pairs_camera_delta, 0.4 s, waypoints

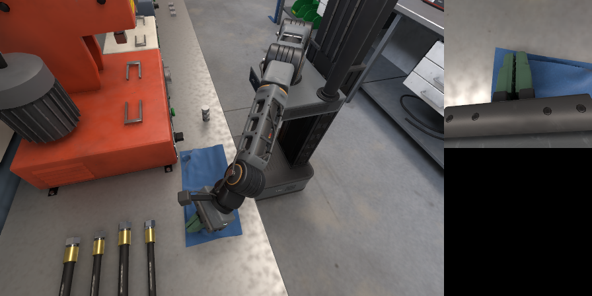R -71 198 537, -65 68 35, -46 -71 53, 2. Camera 578, 1 -60 -80

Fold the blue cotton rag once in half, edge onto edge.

position x=+0 y=+2 z=+3 rotation rx=+0.5 ry=-0.2 rz=-0.3 grip=-2
